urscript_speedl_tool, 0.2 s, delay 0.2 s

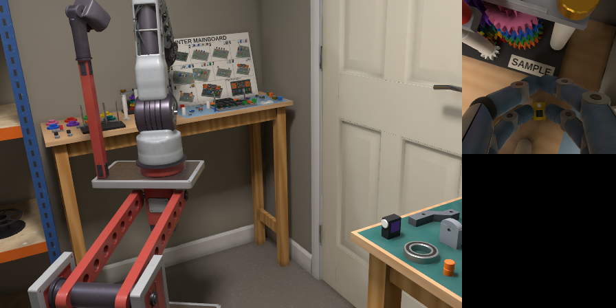R -342 380 1907, -27 92 28, 72 0 69, 0, tips 18 -5 146, 18 8 146, -18 14 147, -18 -14 147. Base. Camera 1272, -2 32 95, 100 6 0

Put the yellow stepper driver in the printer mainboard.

speedl(in_tool([-0.069, 0.089, -0.083, 0.19, -0.23, -0.62]), a=5)
rq_move(255)
set_thumb([0.000, 0.000, 0.000])
set_index([0.000, 0.000, 0.000])
set_middle([0.000, 0.000, 0.000])
set_ring([0.000, 0.000, 0.000])
set_base([0.000, 0.000, 0.00])
